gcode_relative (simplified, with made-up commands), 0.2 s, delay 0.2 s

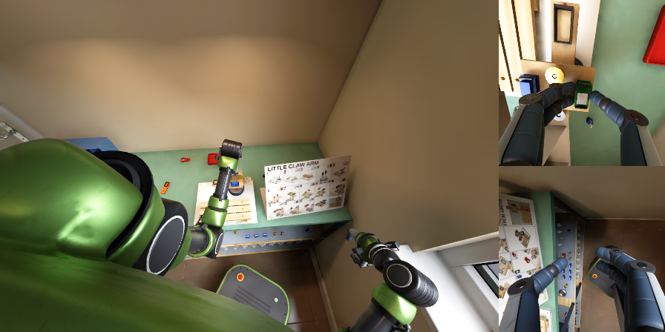R 400 -241 982, 26 -1 -97, -75 -63 -19, 41, tips 0 -30 145, 12 28 147, -12 29 147. L 521 347 944, -3 -1 -100, 84 55 -3, 21, tips 0 20 145, 12 -17 146, -12 -18 146. Base. Camera 99 35 1655, 54 28 -79, 46 -89 0

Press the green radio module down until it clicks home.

T1 G91 G1 X0.0 Y0.0 Z0.0 A0.0 B0.0 C0.0 S41.7
T2 G91 G1 X-12.6 Y-8.8 Z5.6 A-2.0 B2.1 C0.0 S29.7
T2 M100 (index) 0.0 -2.6 -0.1
T2 M100 (middle) 0.0 -1.1 0.0
